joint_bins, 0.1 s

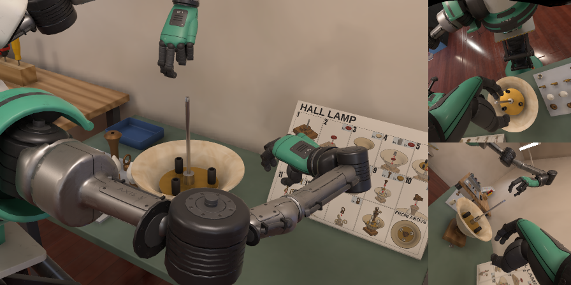R joints 83 83 -82 85 160 -70 -108, 490 -340 993, 35 47 -81, 0 86 50, 28, tips 15 25 124, 24 68 125, 6 69 125, -10 40 66, -21 39 60. L joints 121 -1 -91 47 126 -112 -96, 494 -24 1146, 25 22 -94, 85 42 32, 42, tips 15 -18 124, 24 -76 125, 6 -75 125, -10 -41 65, -21 -39 59. Torso joints 238. Base. Camera -200 -813 1504, 64 61 -47, 69 -72 1

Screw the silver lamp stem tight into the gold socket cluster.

129 129 128 129 128 128 129 76 128 128 128 128 128 128 128 128 128 128 128 128 128 128 128 128 138 126 135 134 137 158 113 128 128 128 128 128 128 128 128 128 128 128 128 128 128 128 127 128 128 128
